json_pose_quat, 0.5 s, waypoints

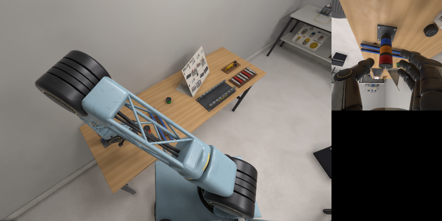R 460 344 971, 40 -42 -81, 75 66 3, 68, tips 0 -46 176, 30 45 178, 0 45 178, -30 44 178. Base. Camera 11 200 1894, 56 -3 -83, -6 -100 0
{"arm": {"position": [0.460, 0.344, 0.971], "rotation": [0.283, 0.398, 0.865, -0.112], "gripper": 0.068, "thumb": [0.000, -0.046, 0.176], "index": [0.030, 0.045, 0.178], "middle": [0.000, 0.045, 0.178], "ring": [-0.030, 0.044, 0.178]}, "base": [0.000, 0.000, 0.000]}

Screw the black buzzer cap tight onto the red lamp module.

{"arm": {"position": [0.476, 0.391, 0.982], "rotation": [0.261, 0.211, 0.941, -0.044], "ring": [-0.030, 0.043, 0.178]}}
